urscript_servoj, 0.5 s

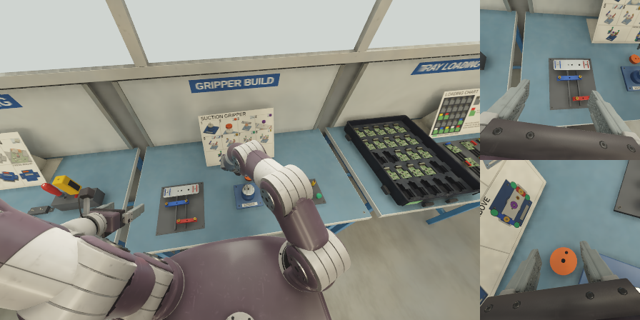R joints -21 60 38 53 -62 43 -48, 552 -147 75, 29 -54 -79, -87 -50 2, 63. L joints 60 0 27 140 94 39 19, 308 337 307, 66 -12 -75, -20 -98 -1, 94. Torso joints 901. Base. Camera 16 -9 889, 60 -9 -80, -15 -99 0
servoj([-0.3604, 1.0408, 0.6569, 0.9228, -1.0837, 0.7535, -0.8333]) # right
rq_move(84) # right
servoj([1.0515, 0.0040, 0.4646, 2.4354, 1.6329, 0.6834, 0.3402]) # left
rq_move(0) # left
set_torso([0.901])
set_base([0.000, 0.000, 0.0000])

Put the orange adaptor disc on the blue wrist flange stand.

servoj([-0.3772, 1.1207, 0.6023, 0.8612, -0.9819, 0.8207, -0.7966]) # right
